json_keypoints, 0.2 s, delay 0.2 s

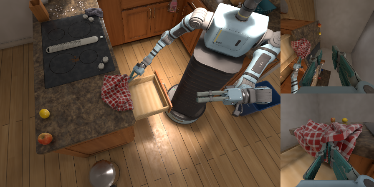R 390 -530 906, 96 -25 -13, -25 -97 -3, 2. L 554 -45 1353, 39 -89 -24, 23 -16 96, 30. Camera 923 -159 1970, -39 -20 -90, -45 89 0
{"right": {"points": [275.1, -500.2, 920.6, 393.2, -519.0, 905.8, 387.8, -540.2, 905.3]}, "left": {"points": [506.3, 61.8, 1382.3, 559.3, -48.6, 1377.3, 548.0, -40.5, 1329.2]}}

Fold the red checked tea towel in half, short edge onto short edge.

{"right": {"points": [276.3, -488.6, 924.7, 394.0, -511.6, 913.8, 388.2, -529.7, 907.6]}, "left": {"points": [506.2, 61.8, 1382.4, 559.2, -48.6, 1377.4, 547.9, -40.5, 1329.3]}}
